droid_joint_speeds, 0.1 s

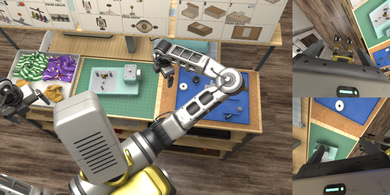R joints 21 120 -22 122 -64 77 -64, 293 -414 216, 1 1 -100, -99 15 0, 110. L joints 126 29 -83 85 -57 114 -114, 386 118 422, 0 0 -100, 0 -100 0, 110. Torso joints 445. Base. Camera -152 -64 1236, 36 -20 -91, -60 -80 -7

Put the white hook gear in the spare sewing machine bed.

[0.02, 0.09, -0.83, -0.10, -0.19, -0.63, 0.85, 0.00, -0.01, 0.01, 0.00, 0.02, 0.00, -0.01, 0.00, 0.00, 0.004, 0.000, 0.000, 0.00]
